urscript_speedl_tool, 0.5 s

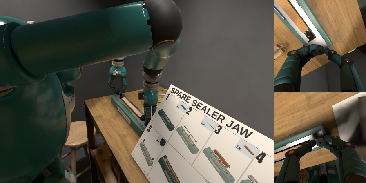R 65 406 595, 0 100 0, 17 0 -98, 20, tips 0 -20 145, 12 19 146, -12 16 147. L -89 405 871, 0 100 0, -99 0 16, 18, tips 0 18 146, 12 -17 147, -12 -16 147. Base. Camera 486, 2 42 91, 100 -5 0

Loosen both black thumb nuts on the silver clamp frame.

speedl(in_tool([0.000, -0.001, -0.001, 0.00, 0.00, -1.70]), a=5) # right
rq_move(255) # right
set_thumb([0.000, 0.059, -0.028]) # right
set_index([0.000, -0.047, -0.020]) # right
set_middle([0.000, -0.037, -0.019]) # right
speedl(in_tool([0.003, 0.000, 0.000, -0.01, 0.00, -1.76]), a=5) # left
rq_move(254) # left
set_thumb([0.000, -0.045, -0.034]) # left
set_index([0.000, 0.037, -0.022]) # left
set_middle([0.000, 0.035, -0.020]) # left
set_base([0.000, 0.000, 0.000])
